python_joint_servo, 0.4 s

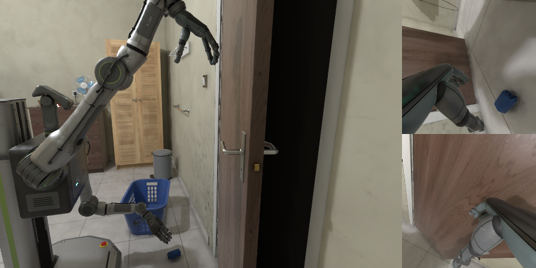R joints 133 34 18 13 -117 -1, 651 -282 1305, -1 0 -100, 100 0 -1, 114, tips 18 -13 147, 25 124 148, 5 125 149, -15 125 145, -33 123 122. L joints -2 4 84 50 -47 -118, 554 216 206, 65 10 -75, -16 99 0, 105, tips 18 6 148, 25 -117 149, 5 -117 149, -15 -118 145, -34 -118 125. Torso joints 367. Camera 442 -1113 1209, 26 94 -21, 96 -27 0
right.servo_j([2.327, 0.600, 0.315, 0.225, -2.038, -0.022])
right.gripper.move(0.114)
right.move_thumb(0.018, -0.013, 0.147)
right.move_index(0.025, 0.124, 0.148)
right.move_middle(0.005, 0.125, 0.149)
right.move_ring(-0.015, 0.125, 0.145)
right.move_little(-0.033, 0.123, 0.122)
left.servo_j([-0.034, 0.075, 1.465, 0.877, -0.816, -2.064])
left.gripper.move(0.105)
left.move_thumb(0.018, 0.006, 0.148)
left.move_index(0.025, -0.117, 0.149)
left.move_middle(0.005, -0.117, 0.149)
left.move_ring(-0.015, -0.118, 0.145)
left.move_little(-0.034, -0.118, 0.125)
torso.move(0.367)

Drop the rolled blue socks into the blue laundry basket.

right.servo_j([2.325, 0.600, 0.316, 0.226, -2.037, -0.021])
left.servo_j([-0.033, 0.076, 1.463, 0.879, -0.815, -2.066])
left.move_middle(0.005, -0.118, 0.149)
torso.move(0.319)
